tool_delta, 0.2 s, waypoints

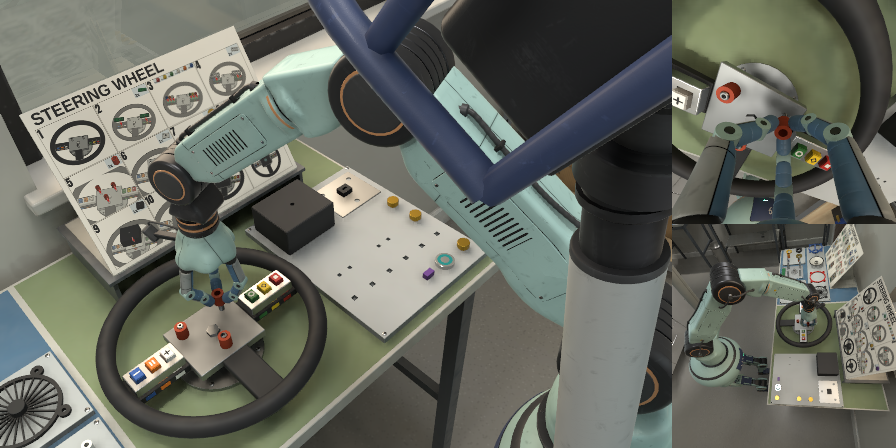R -228 743 653, 0 100 0, 72 1 69, 15, tips 0 -15 146, 13 7 146, -14 8 146. Base. Camera 823, -3 68 74, 100 5 0

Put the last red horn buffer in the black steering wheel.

R500500504500500500485t500504498i494496497m505497497 B500500500
